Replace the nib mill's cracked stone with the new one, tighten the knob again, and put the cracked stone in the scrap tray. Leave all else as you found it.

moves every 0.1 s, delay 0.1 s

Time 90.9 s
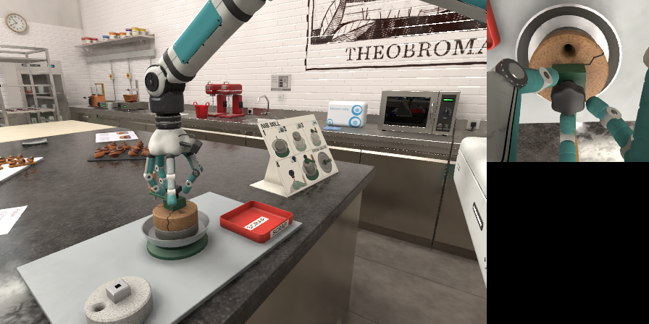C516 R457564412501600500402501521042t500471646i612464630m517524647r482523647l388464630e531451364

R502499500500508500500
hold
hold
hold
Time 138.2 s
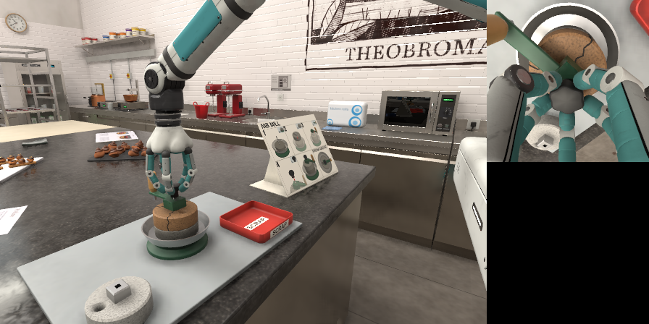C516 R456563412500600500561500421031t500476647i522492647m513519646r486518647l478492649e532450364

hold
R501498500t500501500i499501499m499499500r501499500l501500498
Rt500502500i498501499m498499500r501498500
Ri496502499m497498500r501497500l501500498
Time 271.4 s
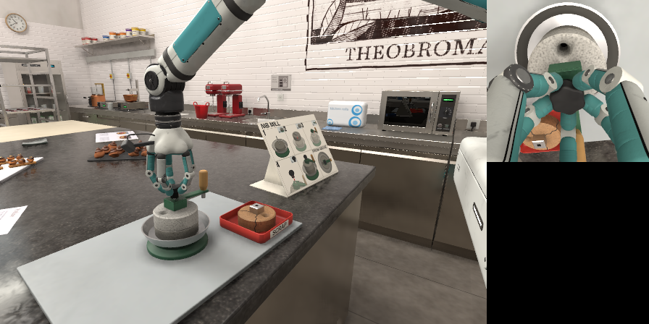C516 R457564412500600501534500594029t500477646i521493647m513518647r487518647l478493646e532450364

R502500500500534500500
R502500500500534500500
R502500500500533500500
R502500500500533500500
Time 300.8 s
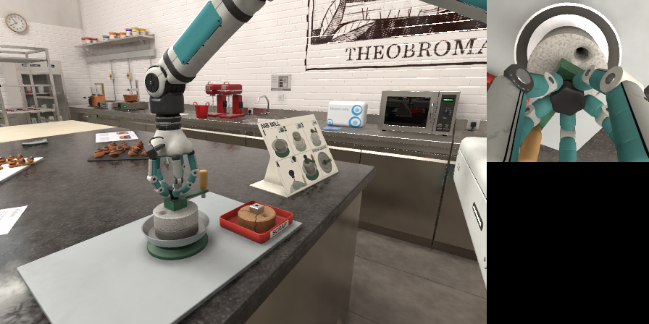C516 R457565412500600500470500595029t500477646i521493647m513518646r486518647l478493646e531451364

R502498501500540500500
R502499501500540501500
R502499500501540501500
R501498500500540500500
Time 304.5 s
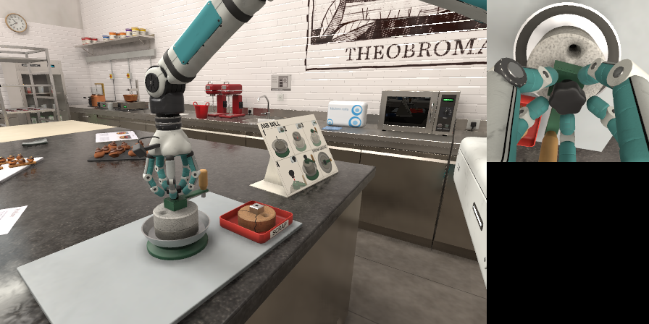C516 R457565412500600501463499593044t500470647i529490647m518524647r482524646l472491647e531451364

R502499500500451500500
R502498500500452499500
R501498500500452499500
R501499500500451500500
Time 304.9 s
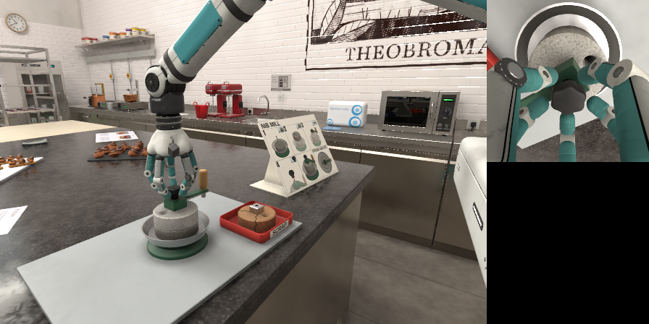C516 R457564412500600501410500543044t500470647i529490647m518524647r482524646l472491647e531451364

R501499501500451500500
R502499501500452500500
R502499500500452500500
R502499500500451500500
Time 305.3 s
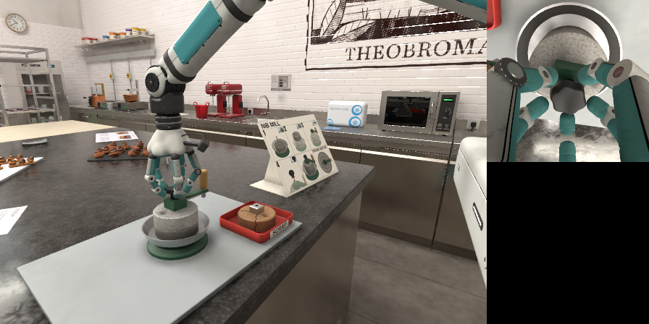C516 R457565412500600500404500470044t500470647i529490647m518524647r482524646l472491647e532451364

R501499500500451500500
R501499500500452500500
R501499500500452500500
R501499500500451500500
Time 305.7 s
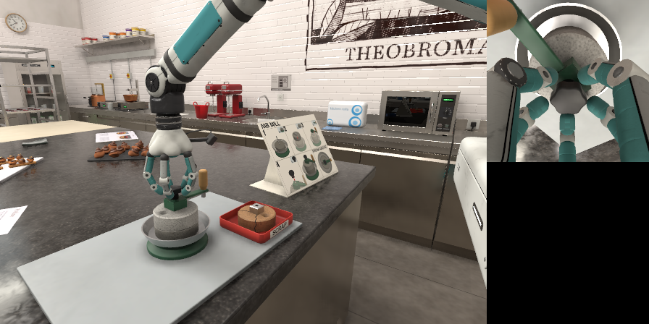C516 R457565412500600500450500413044t500470647i529490647m518524647r482524646l472491647e532451365

R502499500501451500500
R502499500501452500500
R501499500500452500500
R501499500500451499500
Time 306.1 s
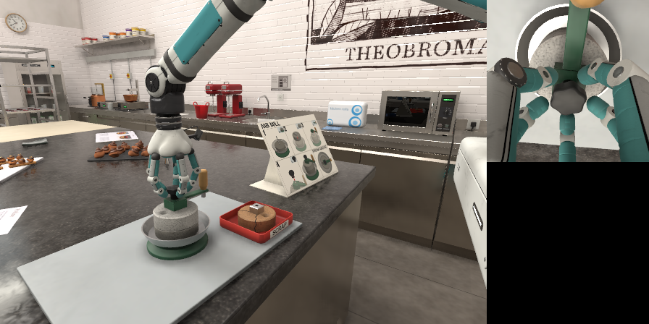C516 R456565412500600501522501403044t500470647i529490647m518524647r482524646l472491647e531451364

R502499500500455500500
R502499500500472500500
hold
hold
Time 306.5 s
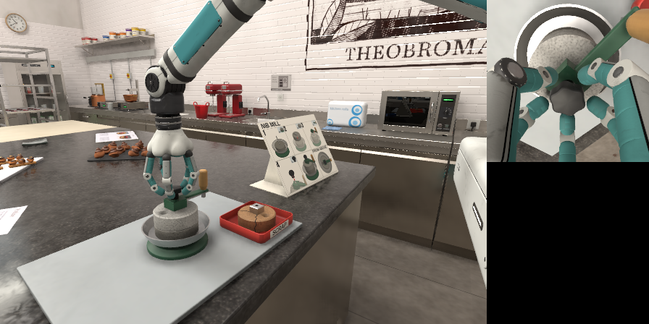C516 R457565412500600501562500421044t500470647i529490647m518524647r482524646l472491647e531451364

hold
Rt500503500i497501500m498497500r502498500l503501500
Rt500505500i495502500m497496500r503497500l505501500
Rt500505500i495502500m497496500r503497500
Rt500505500i495502500m497496500r503496500l505501500
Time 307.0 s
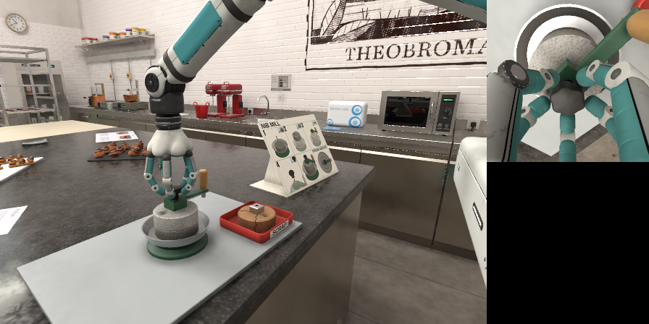C516 R457565412500600501561500421036t500474647i525492647m515521647r484522647l475492647e531451364

Rt500505500i495502500m497496500r503496500l505502500
Rt500503500i495502500m499500500r503496500l502501500
Rt500502499i498501499m498498499r501498499l502501499
Rt500510495i487504493m491487493r508488493l514505493
Rt500518489i476508484m484478484r515479484l525508484
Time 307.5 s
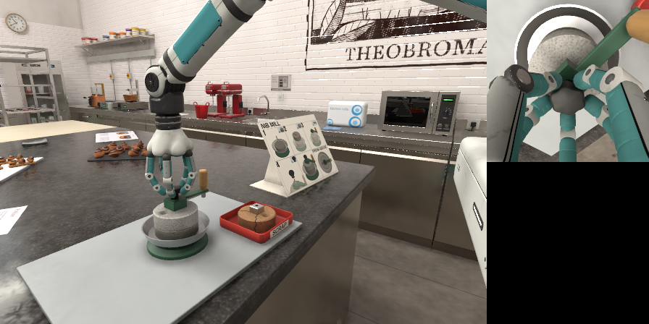C516 R457564412500600501561501421032t500477647i522493647m514520647r485520647l477492647e531451364

Rt500523486i469510478m480473478r519473478l532510478
Ri470510479r519474479l531510479
Ri471510480
Rr518475480
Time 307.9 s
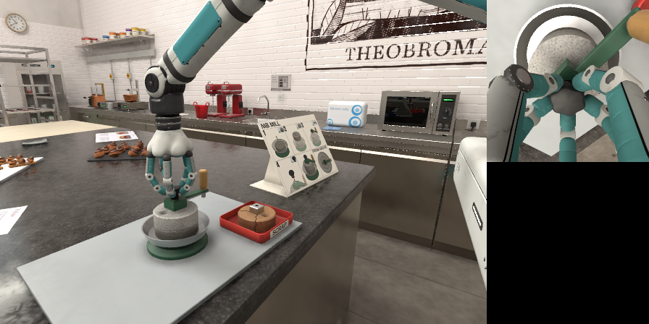C516 R457565412500600501561500421029t500478646i521493646m513518646r486519646l479493646e531451364

Rl530510480
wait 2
R501498500500507500500
R501498500500514501500
R501498500500517501500
R501498500500518500500
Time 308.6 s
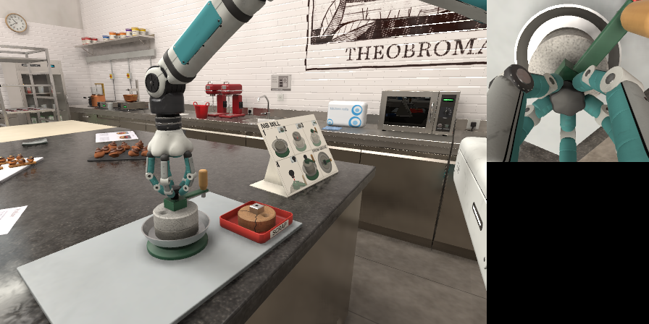C516 R457565412500600501547501412029t500478646i521493646m514518646r487519646l479493646e532451364

R501498500500517500500
R501498500500517500500
R501498500500517501500
R501498500500517501500
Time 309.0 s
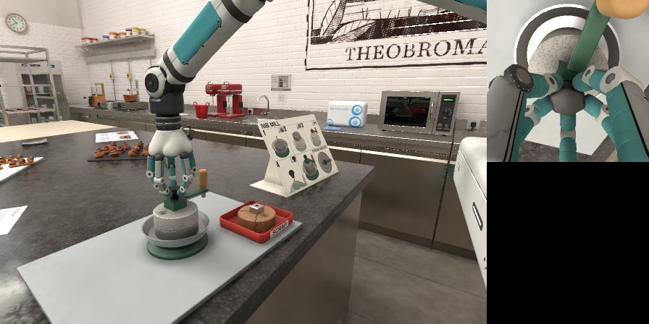C516 R457565412500600501522501403029t500478646i521493646m514518646r487519646l479493646e531451364

R501498500500517500500
R501498500500517500500
R501498500500517501500
R501498500500517501500
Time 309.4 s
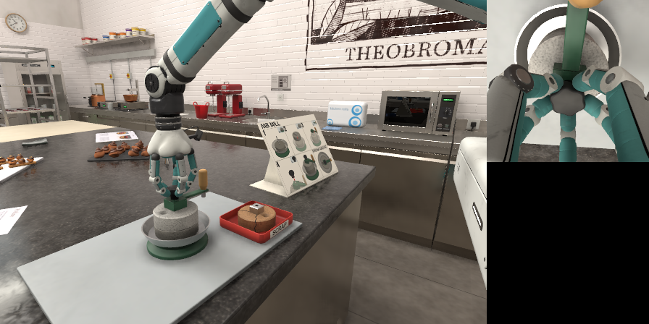C516 R457565412500600500496500400029t500478646i521493646m514518646r487519646l479493646e531451364

R501498500500517500500
R501498500500517500500
R501498500500516500500
R501498500500516501500
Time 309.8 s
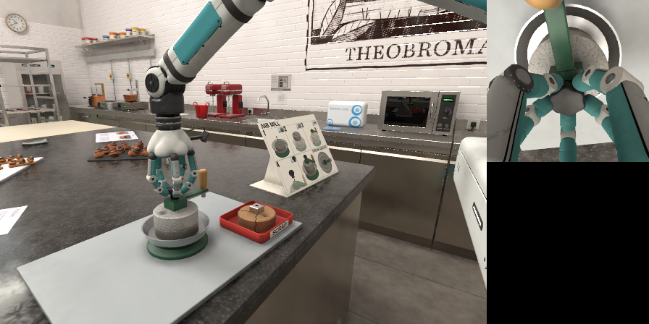C516 R457565412500600500471500404029t500478646i521493646m514518646r487519646l479493646e531451365

R501498500500517501500
R501498500500517500500
R501498500500517500500
R501498500501517500500
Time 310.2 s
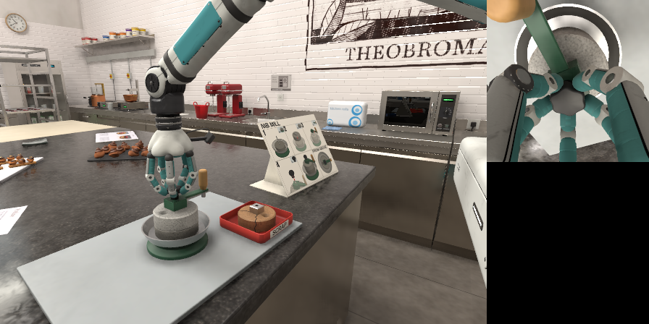C516 R457565412500600500447500415029t500478646i521493646m514518646r487519646l479493646e531451365

R501498500501517501500
R501498500500517501500
R501498500500517500500
R501498500500517500500
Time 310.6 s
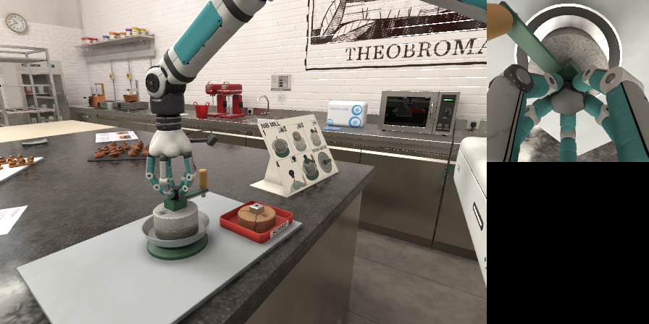C516 R457565412500600501427501432029t500478646i521493646m514518646r487519646l479493646e531451364

R501498500500517501500
R501498500500517501500
R501498500500516500500
R501498500500516500500
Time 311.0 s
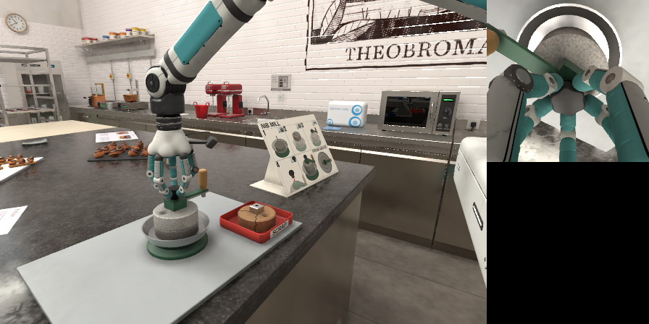C516 R457565412500600500412500453029t500478646i521493646m514518646r487519646l479493646e531451364

R501498500500517500500
R501498500500517501500
R501498500501517501500m479475478r517474480
R501498500501517500500
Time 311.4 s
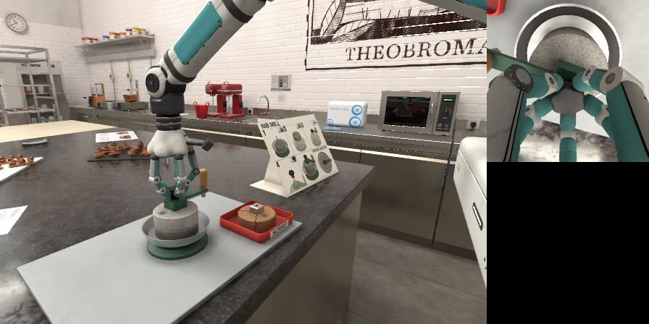C516 R457565412500600501403500478029t500478646i521493646m513518646r487519646l479493646e532451364

R501498501500517500500
R501498501500517500500
R501498501500517501500
R501498501500517501500
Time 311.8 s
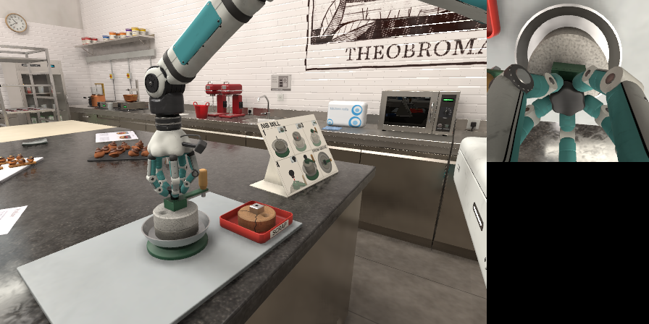C516 R457565412500600500400500504029t500478646i521493646m513518646r486518646l479492646e531451364

R501498501500517500500
R501498501500517500500
R501498501500517501500
R501498501501516501500
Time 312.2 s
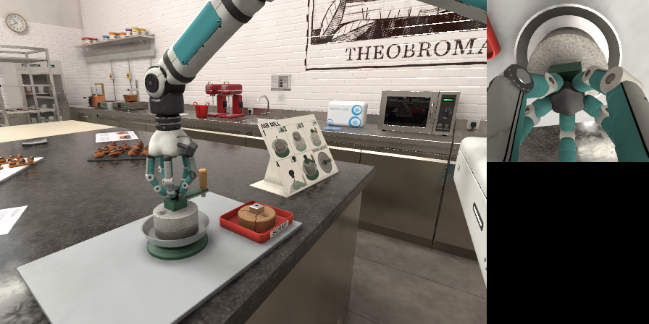C516 R457565412500600500405500530029t500478646i521493646m513518646r486518646l479492646e531451365

R501498501501516500500
R501498501500517500500
R501498501500517501500i472509481m481474478r518475480l530511479
R501498501500517501500
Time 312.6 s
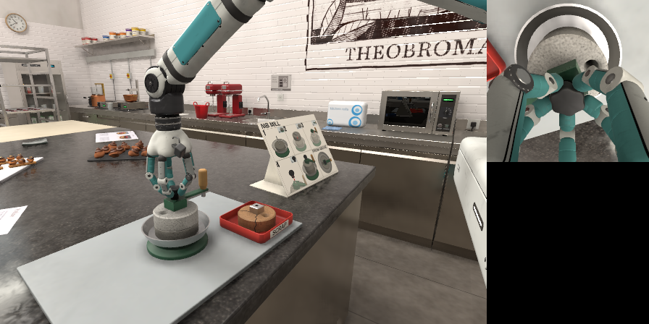C516 R457565412500600500415500553029t500478646i521493646m513518646r486518646l479492646e531451364

R501498501500517500500
R501498501500517500500
R501498501501517501500
R502498501501517501500
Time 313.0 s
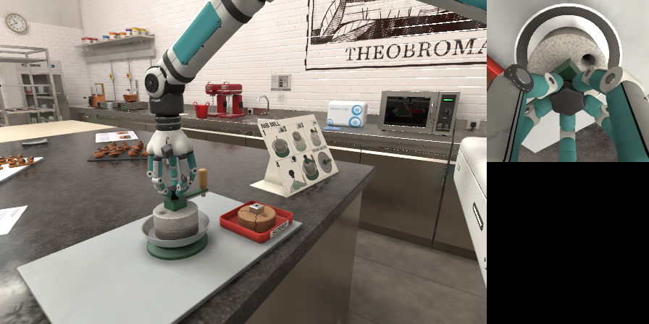C516 R457565412500600501432500573029t500478646i521493646m513518646r486518646l479493646e531451364

R501498501500517500500
R501498501500517500500
R501498501500517501500
R502498501500517501500
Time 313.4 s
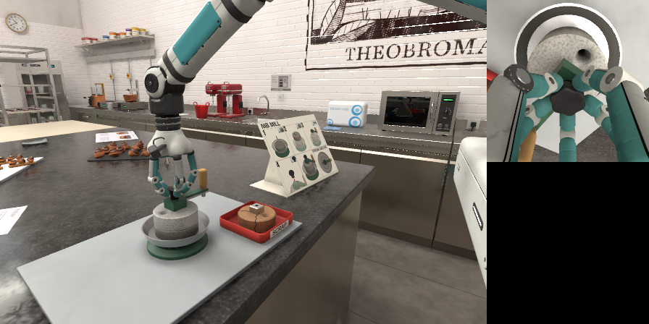C516 R457565412500600500454500589029t500478646i521493646m513518646r486518646l478493646e531451364

R502498501500516500500
R502498501501516500500
R502498501501517500500
R502498501500517500500
